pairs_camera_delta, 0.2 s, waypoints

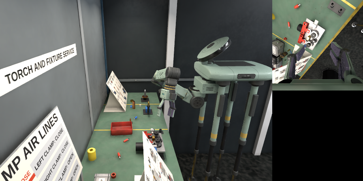R 171 141 1066, -16 98 14, 85 6 53, 80. Base. Camera 730, -1 -94 -35

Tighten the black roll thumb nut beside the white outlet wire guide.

position x=+21 y=-22 z=+2 rotation rx=-2.6 ry=-6.9 rz=+1.5 | base forward=+0 left=+0 turn_left=+0.0
